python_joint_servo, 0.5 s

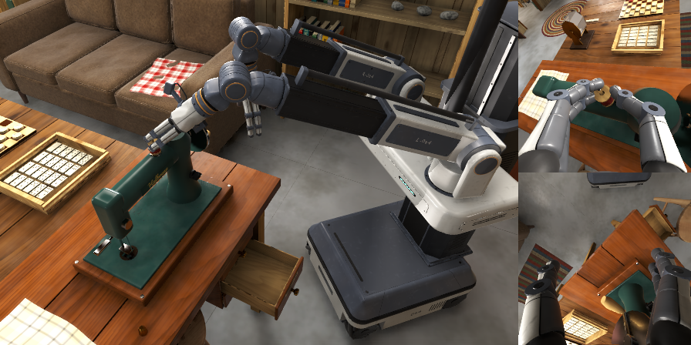R joints -5 115 153 0 -115 -85, 568 -128 943, 0 0 -100, 0 100 0, 126, tips 0 -75 146, 12 74 147, -12 74 147. L joints -10 112 229 6 -60 60, 831 11 1031, 76 -22 -61, -49 -82 -31, 11, tips 0 15 145, 12 -9 145, -12 -17 147. Torso joints 432. Camera 817 767 1614, -22 -69 -69, -95 31 -1
right.servo_j([-0.081, 2.016, 0.153, -0.001, -2.011, -1.490])
right.gripper.move(0.126)
right.move_thumb(0.000, -0.075, 0.146)
right.move_index(0.012, 0.074, 0.147)
right.move_middle(-0.012, 0.074, 0.147)
left.servo_j([-0.174, 1.950, 0.229, 0.102, -1.039, 1.052])
left.gripper.move(0.011)
left.move_thumb(0.000, 0.015, 0.145)
left.move_index(0.012, -0.009, 0.145)
left.move_middle(-0.012, -0.017, 0.147)
torso.move(0.432)

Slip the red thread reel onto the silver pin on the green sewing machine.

left.servo_j([-0.174, 1.950, 0.229, 0.102, -1.040, 1.053])
left.gripper.move(0.013)
left.move_thumb(0.000, 0.017, 0.145)
left.move_index(0.012, -0.011, 0.145)
left.move_middle(-0.012, -0.019, 0.147)
